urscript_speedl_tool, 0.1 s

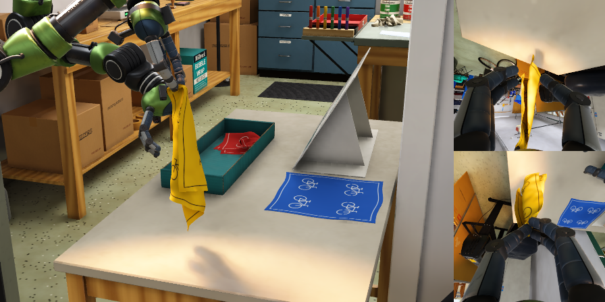R -104 271 1148, 34 93 -14, 14 9 99, 0, tips 0 -4 146, 12 7 148, -12 8 147. L -134 451 1298, 16 71 -69, 97 1 24, 34, tips 0 26 145, 12 -26 146, -12 -25 147. Base. Camera 621, 0 34 94, 100 1 0

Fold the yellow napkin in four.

speedl(in_tool([0.000, 0.000, 0.000, 0.00, 0.00, 0.00]), a=5) # right
rq_move(254) # right
set_thumb([0.000, 0.000, 0.000]) # right
set_index([0.000, 0.000, 0.000]) # right
set_middle([0.000, 0.000, 0.000]) # right
speedl(in_tool([-0.020, -0.034, 0.045, -0.14, 0.18, -0.17]), a=5) # left
rq_move(199) # left
set_thumb([0.000, 0.045, 0.020]) # left
set_index([0.000, -0.044, 0.010]) # left
set_middle([0.000, -0.035, 0.020]) # left
set_base([0.000, 0.000, 0.00])
